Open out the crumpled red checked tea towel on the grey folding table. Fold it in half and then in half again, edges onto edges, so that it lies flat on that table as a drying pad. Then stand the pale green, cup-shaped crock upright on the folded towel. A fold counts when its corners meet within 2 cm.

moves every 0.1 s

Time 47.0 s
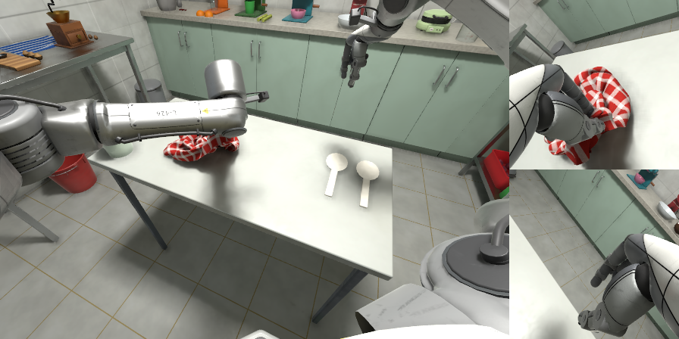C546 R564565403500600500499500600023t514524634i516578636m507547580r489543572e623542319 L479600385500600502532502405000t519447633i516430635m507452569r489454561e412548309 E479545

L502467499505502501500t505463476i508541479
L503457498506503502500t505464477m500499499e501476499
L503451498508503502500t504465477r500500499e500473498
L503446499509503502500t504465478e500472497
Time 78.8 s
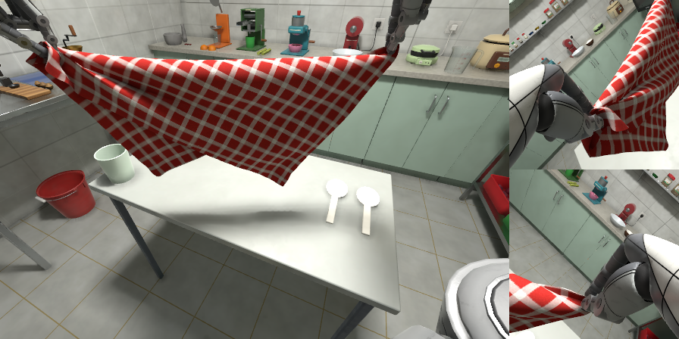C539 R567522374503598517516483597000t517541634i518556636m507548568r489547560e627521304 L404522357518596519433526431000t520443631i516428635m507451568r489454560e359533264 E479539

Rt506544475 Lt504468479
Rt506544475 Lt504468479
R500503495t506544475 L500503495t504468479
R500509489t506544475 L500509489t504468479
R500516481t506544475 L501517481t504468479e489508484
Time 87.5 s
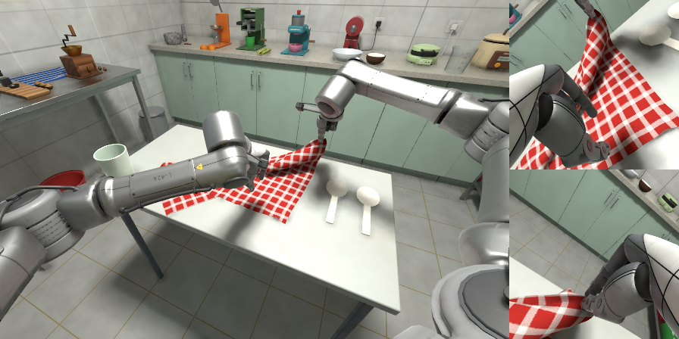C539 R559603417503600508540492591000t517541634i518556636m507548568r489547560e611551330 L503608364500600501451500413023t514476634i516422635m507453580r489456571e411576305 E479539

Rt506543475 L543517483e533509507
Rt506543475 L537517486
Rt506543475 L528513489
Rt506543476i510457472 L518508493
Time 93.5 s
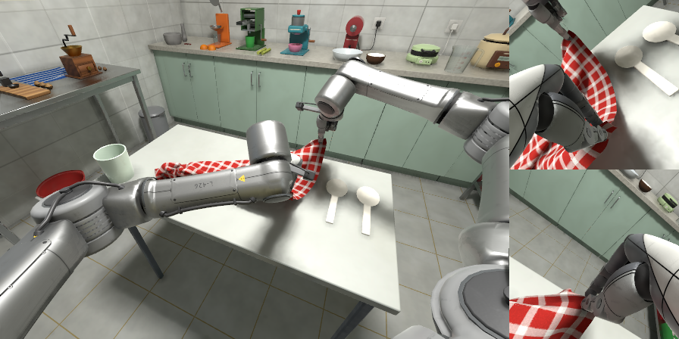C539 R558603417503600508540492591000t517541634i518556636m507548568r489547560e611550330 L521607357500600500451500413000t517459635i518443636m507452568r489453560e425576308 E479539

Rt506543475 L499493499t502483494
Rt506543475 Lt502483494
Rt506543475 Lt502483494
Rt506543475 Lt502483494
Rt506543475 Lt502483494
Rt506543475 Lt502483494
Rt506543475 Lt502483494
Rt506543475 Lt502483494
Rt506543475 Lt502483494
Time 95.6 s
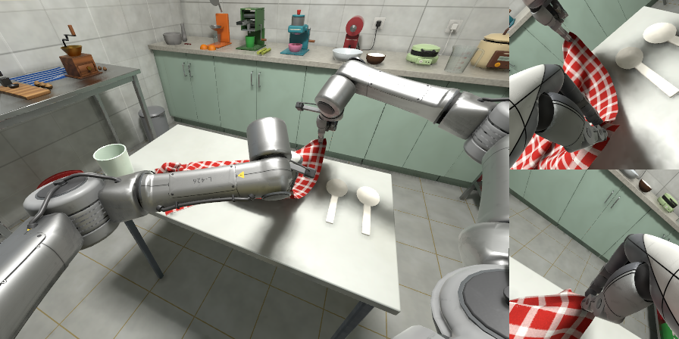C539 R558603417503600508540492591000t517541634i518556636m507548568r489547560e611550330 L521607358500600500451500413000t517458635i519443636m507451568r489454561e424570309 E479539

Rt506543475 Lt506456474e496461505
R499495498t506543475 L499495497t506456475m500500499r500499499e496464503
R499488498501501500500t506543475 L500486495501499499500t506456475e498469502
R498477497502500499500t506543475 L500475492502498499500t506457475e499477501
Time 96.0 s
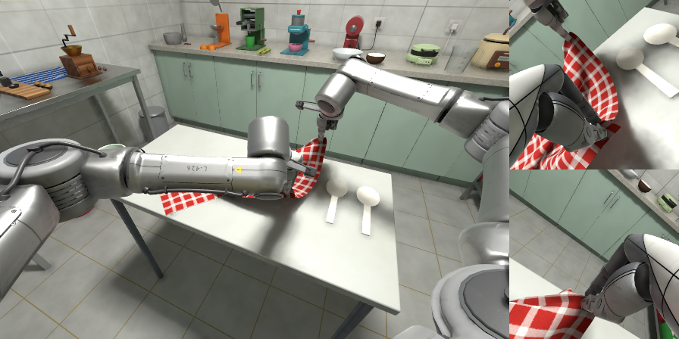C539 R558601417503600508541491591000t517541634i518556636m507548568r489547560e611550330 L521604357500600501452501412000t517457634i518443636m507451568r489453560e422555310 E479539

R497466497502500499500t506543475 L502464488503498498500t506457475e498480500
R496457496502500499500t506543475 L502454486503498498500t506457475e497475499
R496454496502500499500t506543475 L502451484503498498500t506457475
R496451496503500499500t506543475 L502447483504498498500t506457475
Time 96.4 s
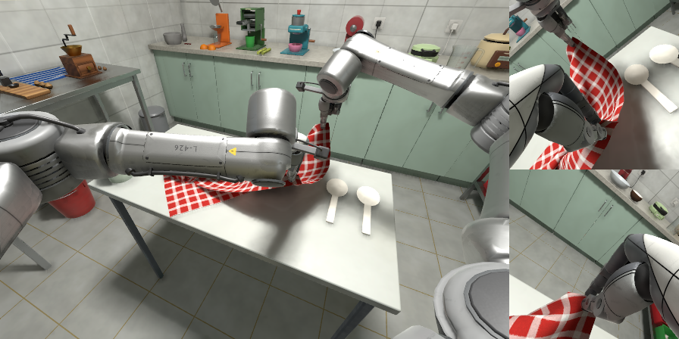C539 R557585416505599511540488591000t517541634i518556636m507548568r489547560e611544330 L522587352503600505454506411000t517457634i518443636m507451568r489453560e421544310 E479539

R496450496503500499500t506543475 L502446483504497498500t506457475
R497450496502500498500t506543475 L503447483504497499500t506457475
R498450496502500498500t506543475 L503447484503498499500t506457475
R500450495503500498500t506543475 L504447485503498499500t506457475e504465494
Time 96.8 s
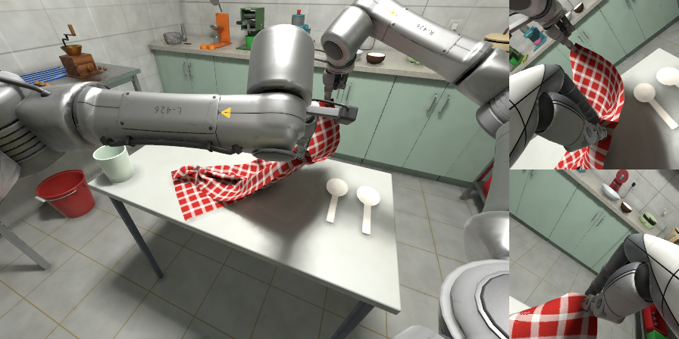C539 R556564415507599515540484590000t517541634i518556636m507548568r489547560e609536330 L524565346505599511458512410000t517457634i518443636m507451568r489453560e422532309 E479539

R502449494504500498500t506543475 L504447487503499498500t506457475
R505447493504500499500t506543475 L506446487504499499500t506457475
R507447493504500499500t506543475 L506447488503500499500t506457475
R508446493504501498500t506543475 L507446489503500499500t506457475
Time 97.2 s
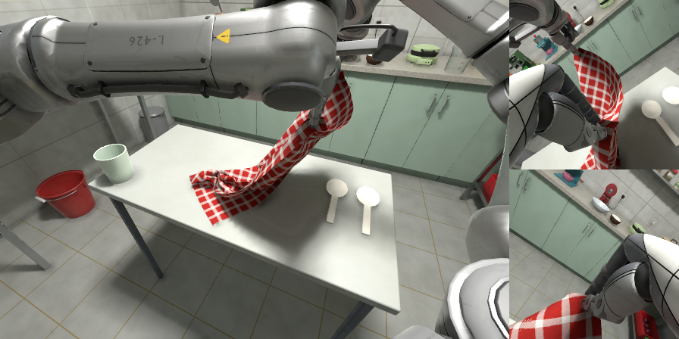C539 R558543414508598520540478589000t517541634i518556636m507548568r489547560e608529329 L526543341507598516460517410000t517457634i518443636m507451568r489453560e424518305 E479539

R508446492504501498500t506543475 L507446489503500498500t506457475
R507446492504500498500t506543475 L506446489504500498500t506457475
R507446492504500498500t506543475 L506447489504500499500t506457475
R508446492504500498500t506543475 L507446489504500499500t506457475e513469486
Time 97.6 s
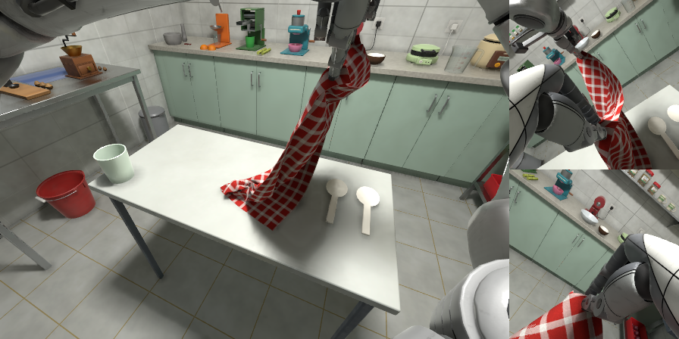C539 R562521411511596525539473588000t517541634i518556636m507548568r489547560e606521328 L529521338509597521460522411000t517457634i518443636m507451568r489453560e429506301 E479539

R509446493504500498500t506543475 L507446489503500499500t506457475e513469484
R509446492504500498500t506543475 L508446488503500498500t506457475
R510446491505500497500t506543475 L509447488504500498500t506457475
R512447490505500498500t506543475 L512448488504500498500t506457475
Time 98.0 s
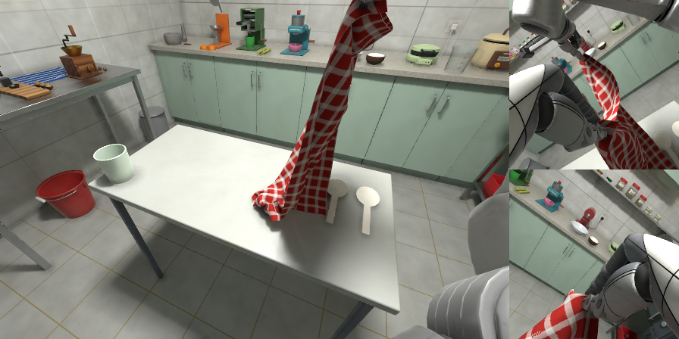C539 R566499409513594530538467586000t517541634i518556636m507548568r489547560e602513327 L533499334511596525461527412000t517457634i518443636m507451568r489453560e435493293 E479539

R514449490504500498500t506543475e492476492 L514449488503500499500t506457475
R516449490504500498500t506543475e493472488 L515449488503500499500t506457475
R517449489504500498500t506543475e492472488 L516449487504500499500t506457475
R516451488504501498500t506543475e491474488 L516451487504500498500t506457475
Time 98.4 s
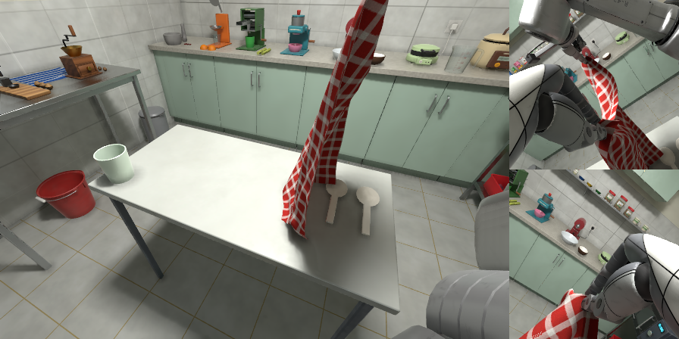C539 R573477405515593535537462585000t517541634i518556636m507548568r489547560e598501322 L539478329512595528461531413000t517457634i518443636m507451568r489453560e446482285 E479539

R514454489504501498500t506543475e490475488 L514454488t506457475e527476472
R512461491t506543475e490478489 L511462491502500499500t506457475e522475469
R509470493503500499500t506543475e493483491 L508471492503500499500t506457475e517481475
R505482496t506543475e496490494 L505482495t506457475e511491486
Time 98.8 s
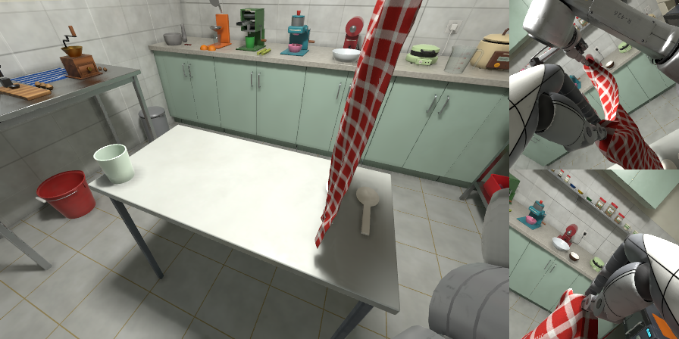C539 R579461402517591538537459583000t517541634i518556636m507548568r489547560e594492318 L545461326513594530461533414000t517457634i518443636m507451568r489453560e455472273 E479539

R501492498t506543475 Lt506457475e506498496
Rt506543475 L499498500t506457475
Rt506543475 Lt506457475
Rt506543475 Lt506457475
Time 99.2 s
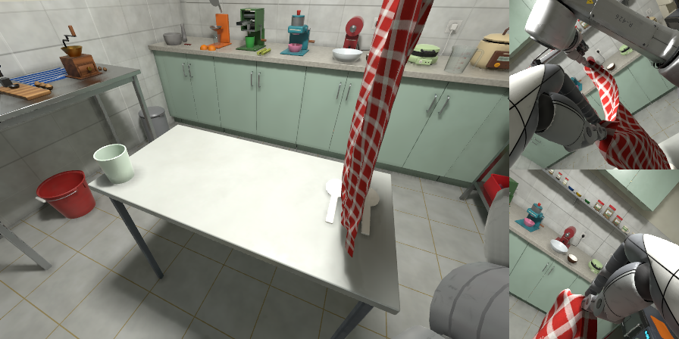C539 R579460402517591538537458583000t517541634i518556636m507548568r489547560e594491317 L545460326514594531461534414000t517457634i518443636m507451568r489453560e456472271 E479539

Rt506543475 Lt506457475
Rt506543475 Lt506457475
R499498497t506543475 L499499496t506457475
R498498497t506543475 Lt506457475
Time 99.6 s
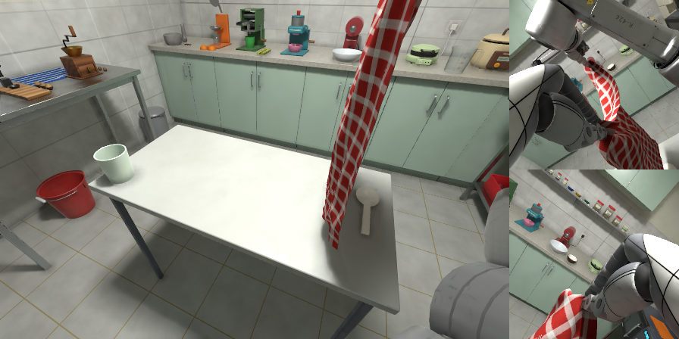C539 R579460402517591539537458583000t517541634i518556636m507548568r489547560e594491317 L545460326514594531461534414000t517457634i518443636m507451568r489453560e456472271 E479539

Rt506543475 Lt506457475
Rt506543475 Lt506457475
Rt506543475 Lt506457475
Rt506543475 Lt506457475
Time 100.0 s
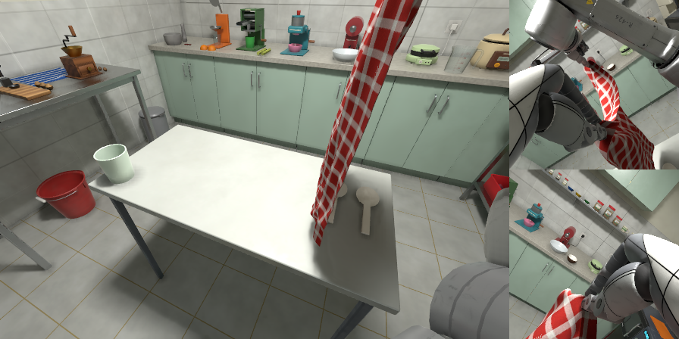C539 R579459402517591539537458583000t517541634i518556636m507548568r489547560e594490317 L545459325514594531461534414000t517457634i518443636m507451568r489453560e456471271 E479539

Rt506543475 Lt506457475
Rt506543475 Lt506457475
Rt506543475 Lt506457475
Rt506543475 Lt506457475
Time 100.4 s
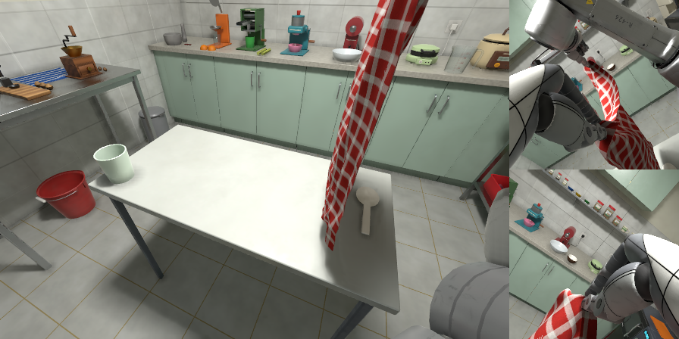C539 R579459402517591539537458583000t517541634i518556636m507548568r489547560e594490317 L545460325514594531461534414000t517457634i518443636m507451568r489453560e456471271 E479539

Rt506543475 Lt506457475
Rt506543475 Lt506457475
Rt506543475 Lt506457475
Rt506543475 Lt506457475
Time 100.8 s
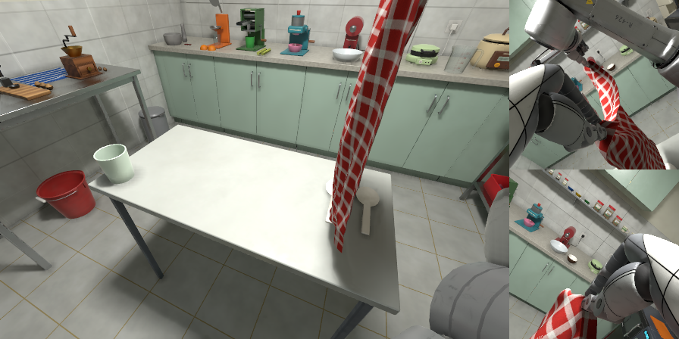C539 R579459402517591539537458583000t517541634i518556636m507548568r489547560e594490317 L545460325514594531461534414000t517457634i518443636m507451568r489453560e456471271 E479539

Rt506543475 Lt506457475
Rt506543475 Lt506457475
Rt506543475 Lt506457475
Rt506543475 Lt506457475
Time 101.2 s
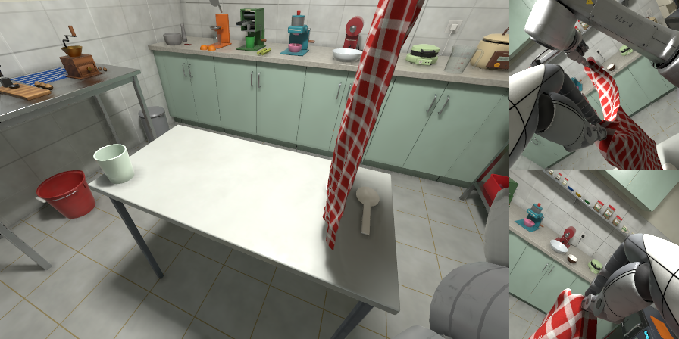C539 R579459402517591539537458583000t517541634i518556636m507548568r489547560e594490317 L545460325514594531461534414000t517457634i518443636m507451568r489453560e456471271 E479539

Rt506543475 Lt506457475
Rt506543475 Lt506457475
Rt506543475 Lt506457475
Rt506543475 Lt506457475
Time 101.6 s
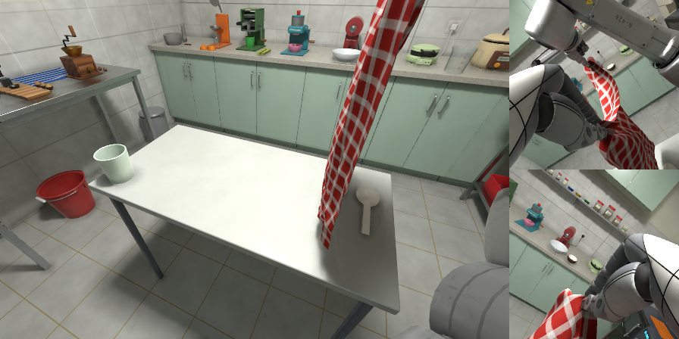C539 R579459402517591539537458583000t517541634i518556636m507548568r489547560e594490317 L545460325514594531461534414000t517457634i518443636m507451568r489453560e456471271 E479539

Rt506543475 Lt506457475
Rt506543475 Lt506457475
Rt506543475 Lt506457475
Rt506543475 Lt506457475
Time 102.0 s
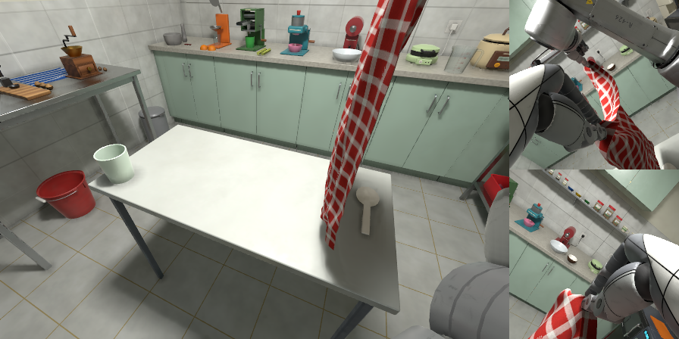C539 R579459402517591539537458583000t517541634i518556636m507548568r489547560e594490317 L545460325514594531461534414000t517457634i518443636m507451568r489453560e456471271 E479539

Rt506543475 Lt506457475
Rt506543475 Lt506457475
Rt506543475 Lt506457475
Rt506543475 Lt506457475
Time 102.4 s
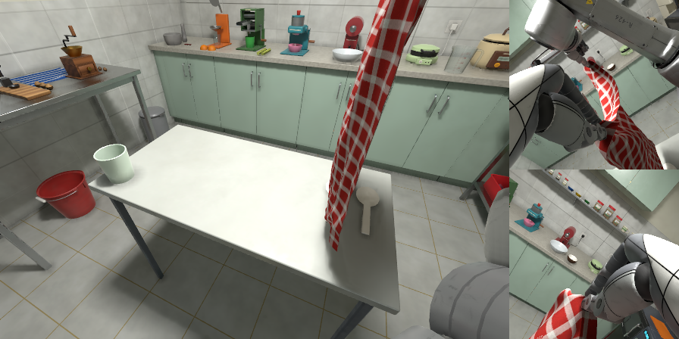C539 R579459402517591539537458583000t517541634i518556636m507548568r489547560e594490317 L545460325514594531461534414000t517457634i518443636m507451568r489453560e456471271 E479539

Rt506543475 Lt506457475
Rt506543475 Lt506457475
Rt506543475 Lt506457475
R501500498t506543475 L500501497t506457475
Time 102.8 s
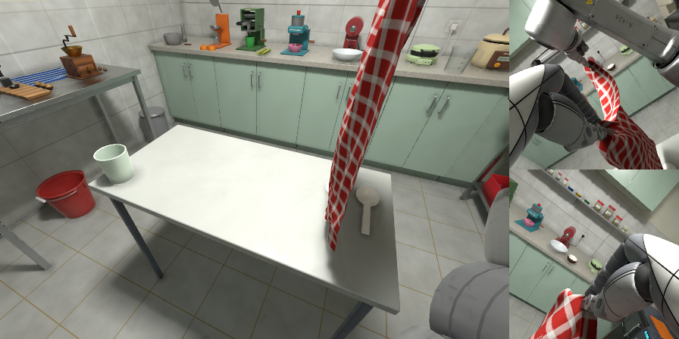C539 R579459402517591539537458583000t517541634i518556636m507548568r489547560e594490317 L545460325514594531461534414000t517457634i518443636m507451568r489453560e456471271 E479539

R503503498t506543475 L501504495t506457475
R506507499t506543475 L503508493t506457475
R509511499t506543475 L505511491t506457475
R511513499t506543475 L506513490t506457475
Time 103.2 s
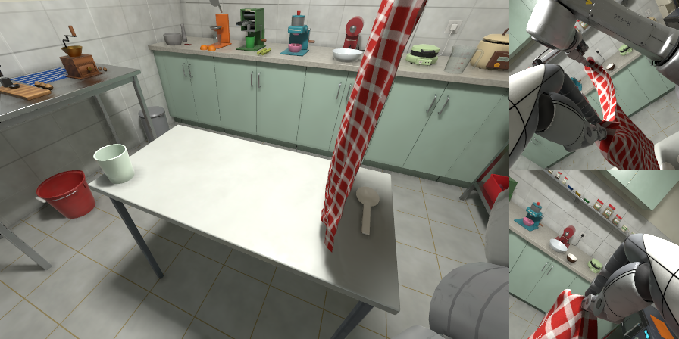C539 R582463402517591539537458583000t517541634i518556636m507548568r489547560e598493316 L547463323514594532461535414000t517457634i518443636m507451568r489453560e455472272 E479539

R511512499t506543475 L507513489t506457475
R509510498t506543475 L505511490t506457475
R506507498t506543475 L503508492t506457475
R503503498t506543475 L501503495t506457475
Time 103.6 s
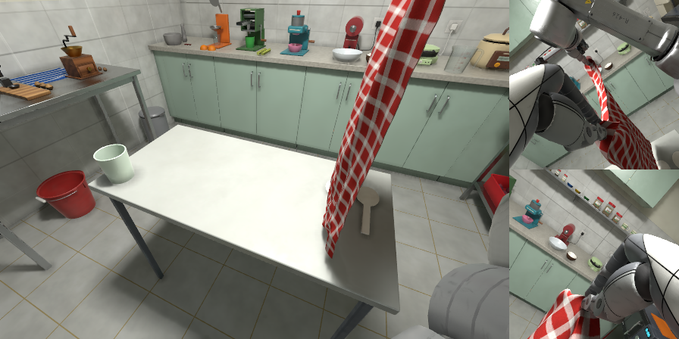C539 R586468402517591539537458583000t517541634i518556636m507548568r489547560e602497315 L549468320514594532461535414000t517457634i518443636m507451568r489453560e454473274 E479539

R500500498t506543475 L500500497t506457475
Rt506543475 Lt506457475
Rt506543475 Lt506457475
Rt506543475 Lt506457475
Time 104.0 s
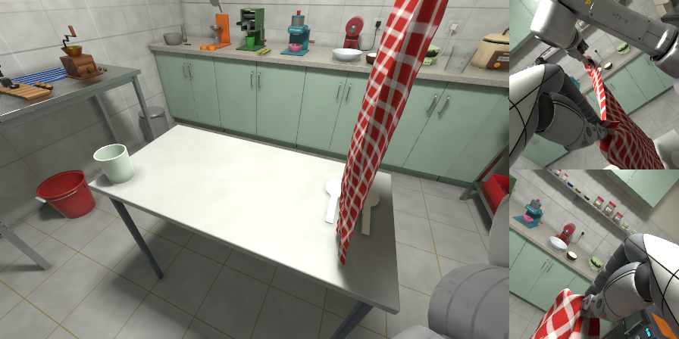C539 R586468402517591539537458583000t517541634i518556636m507548568r489547560e603497315 L550468320514594531461534414000t517457634i518443636m507451568r489453560e454473274 E479539

Rt506543475 Lt506457475
Rt506543475 Lt506457475
R499499499t506543475 Lt506457475
Rt506543475 Lt506457475
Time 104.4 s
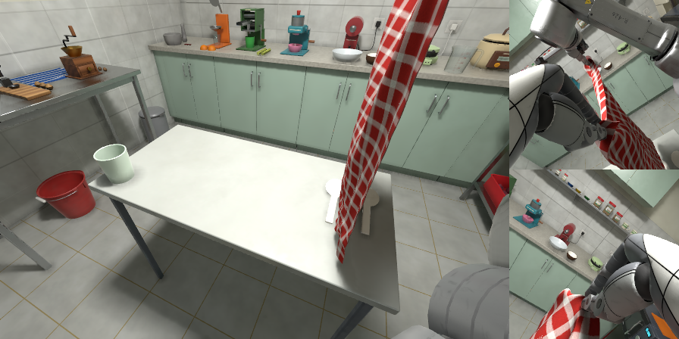C539 R586468402517591539537458583000t517541634i518556636m507548568r489547560e603497315 L550468320514594531461534414000t517457634i518443636m507451568r489453560e454473274 E479539

R499499499t506543475 L499500499t506457475
Rt506543475 Lt506457475
Rt506543475 L499499498t506457475
Rt506543475 Lt506457475
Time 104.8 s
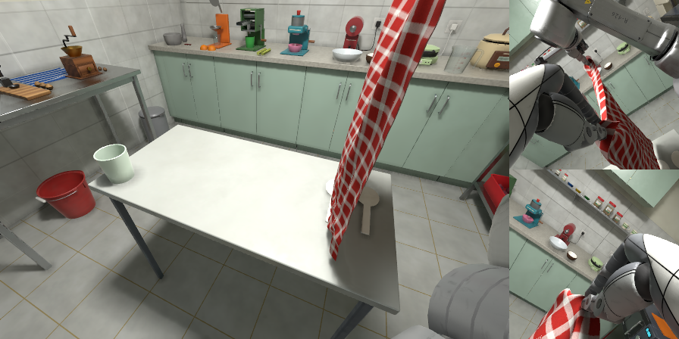C539 R586468402517591539537458583000t517541634i518556636m507548568r489547560e603497315 L550468320514594531461534414000t517457634i518443636m507451568r489453560e454473274 E479539

Rt506543475 Lt506457475
Rt506543475 Lt506457475
Rt506543475 Lt506457475
Rt506543475 Lt506457475
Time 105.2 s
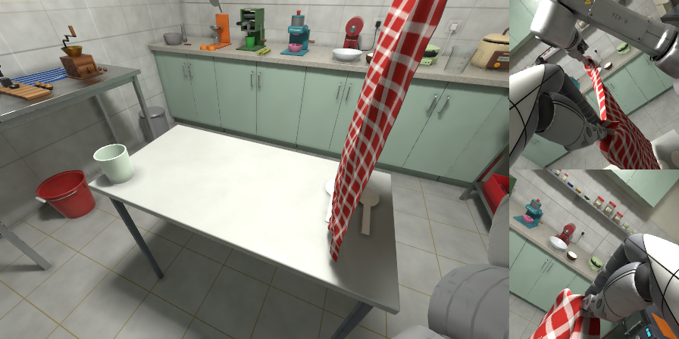C539 R586468402517591539537458583000t517541634i518556636m507548568r489547560e603497315 L550468320514594531461534414000t517457634i518443636m507451568r489453560e454473274 E479539

Rt506543475 Lt506457475
Rt506543475 Lt506457475
Rt506543475i510457471 Lt506457475
Rt506543475 Lt506457475
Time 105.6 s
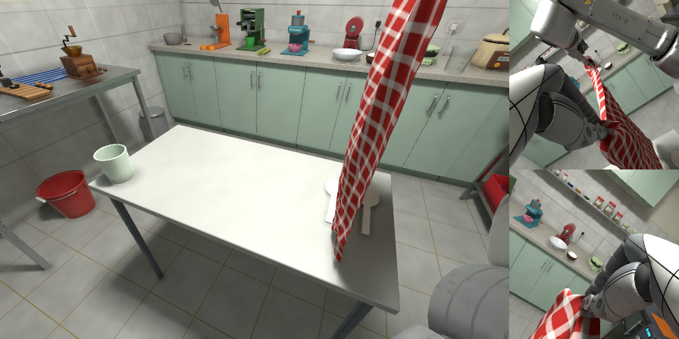C539 R586468402517591539537458583000t517541634i518556636m507548568r489547560e603497315 L550468320514594531461534414000t517457634i518443636m507451568r489453560e454473274 E479539

Rt506543475 Lt506457475
Rt506543476 Lt506457475
Rt506543476 Lt506457475
Rt506543475 Lt506457475
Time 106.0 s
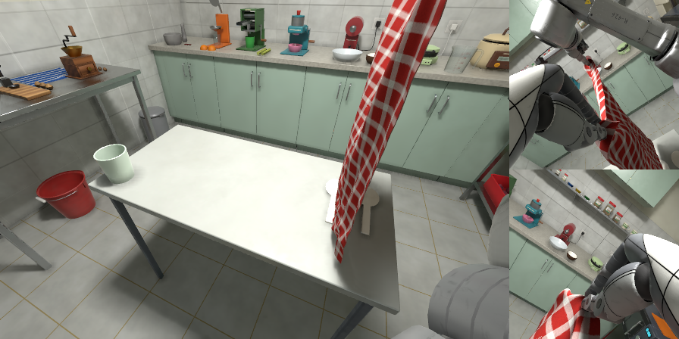C539 R586468402517591539537458583000t517541634i518556636m507548568r489547560e603497315 L550468320514594531461534414000t517457634i518443636m507451568r489453560e454473274 E479539

Rt506543475 Lt506457475
Rt506543475 Lt506457475
Rt506543476 Lt506457475
Rt506543476 Lt506457475
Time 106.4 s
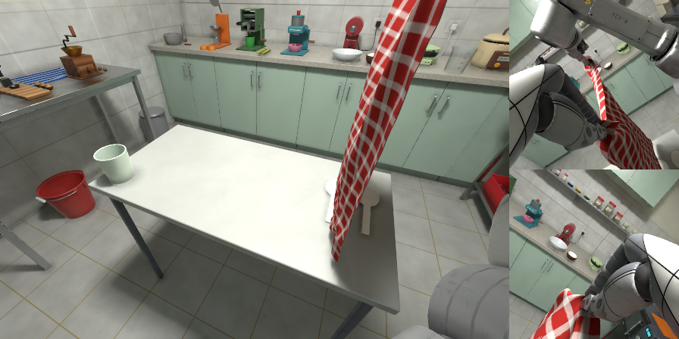C539 R586468402517591539537458583000t517541634i518556636m507548568r489547560e603497315 L550468320514594531461534414000t517457634i518443636m507451568r489453560e454473274 E479539

Rt506543475 Lt506457475
Rt506543475 Lt506457475
Rt506543475 Lt506457475
Rt506543476i510457472 Lt506457475
R499499499t506543476 L498500498t506457475
R495505501t506543475 L494506500t506457475
R488512503t506543475 L488513502t506457475
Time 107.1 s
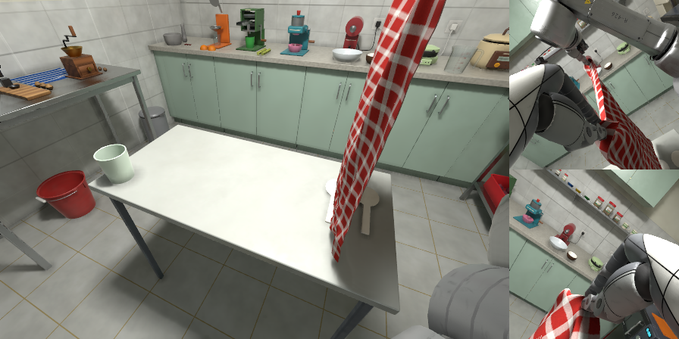C539 R585469403517591539537458583000t517541634i518556636m507548568r489547560e603498316 L549469320514594532461535414000t517457634i518443636m507451568r489453560e453473275 E479539

R479520507t506543475 L478520506t506457475
R471525511t506543475 L470525509499500500500t506457475
R463526513t506543475 L462527513498500501500t506457475
R458526514t506543475 L458526514498500501500t506457475e459516515
